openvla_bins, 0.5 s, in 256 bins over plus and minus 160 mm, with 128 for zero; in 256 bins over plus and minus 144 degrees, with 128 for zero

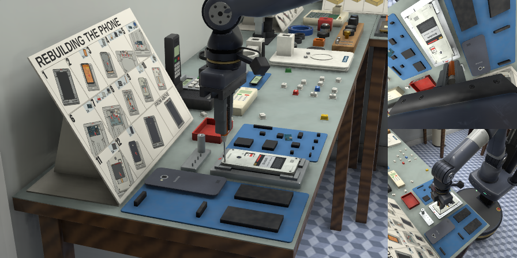R 57 -7 1130, 1 92 40, -45 36 -82, 13. Base. Camera 537, -2 -92 -39

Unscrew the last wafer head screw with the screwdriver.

130 127 130 129 175 148 0 128 128 128
